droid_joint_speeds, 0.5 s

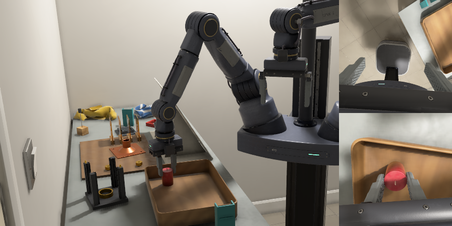R joints 4 37 -36 106 6 32 -84, 395 -408 56, 0 -1 -100, -74 67 0, 39. L joints -37 32 0 75 -16 86 39, 446 2 354, 0 0 -100, 0 -100 0, 110. Torso joints 594. Base. Camera 1642 215 700, -86 -41 -30, -42 91 -6

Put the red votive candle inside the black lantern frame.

[-0.12, -0.14, -0.08, 0.00, -0.08, 0.16, 0.07, 0.74, 0.00, 0.00, 0.00, 0.00, 0.00, 0.00, 0.00, 0.00, 0.000, 0.000, 0.000, 0.000]
